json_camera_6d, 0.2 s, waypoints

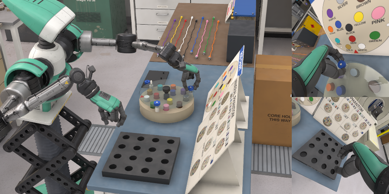R -122 91 1523, 5 86 51, 98 5 -19, 31, tips 15 24 124, 23 70 125, 6 70 125, -10 40 66, -22 39 59. L 202 -44 1884, 5 86 51, -91 24 -33, 23, tips 14 -28 125, 24 -66 126, 6 -67 126, -10 -40 66, -22 -39 60. Base. Camera 1039, -5 -85 -52
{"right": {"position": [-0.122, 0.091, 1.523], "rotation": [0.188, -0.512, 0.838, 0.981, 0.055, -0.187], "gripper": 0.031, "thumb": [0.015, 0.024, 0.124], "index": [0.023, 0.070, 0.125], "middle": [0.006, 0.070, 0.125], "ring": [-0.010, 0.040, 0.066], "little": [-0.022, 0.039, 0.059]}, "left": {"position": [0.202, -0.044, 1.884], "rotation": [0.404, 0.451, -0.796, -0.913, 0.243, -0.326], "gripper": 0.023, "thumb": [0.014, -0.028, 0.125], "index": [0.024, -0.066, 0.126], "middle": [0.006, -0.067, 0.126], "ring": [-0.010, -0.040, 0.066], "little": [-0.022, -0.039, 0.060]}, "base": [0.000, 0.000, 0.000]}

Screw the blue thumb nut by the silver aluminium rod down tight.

{"right": {"position": [-0.122, 0.091, 1.523], "rotation": [0.188, -0.512, 0.838, 0.981, 0.054, -0.187], "gripper": 0.030, "thumb": [0.015, 0.024, 0.124], "index": [0.023, 0.069, 0.125], "middle": [0.006, 0.070, 0.125], "ring": [-0.010, 0.040, 0.066], "little": [-0.022, 0.039, 0.059]}, "left": {"position": [0.201, -0.045, 1.884], "rotation": [0.528, 0.417, -0.740, -0.848, 0.309, -0.431], "gripper": 0.019, "thumb": [0.015, -0.029, 0.125], "index": [0.024, -0.063, 0.126], "middle": [0.006, -0.064, 0.125], "ring": [-0.010, -0.040, 0.066], "little": [-0.021, -0.039, 0.060]}, "base": [0.000, 0.000, 0.000]}
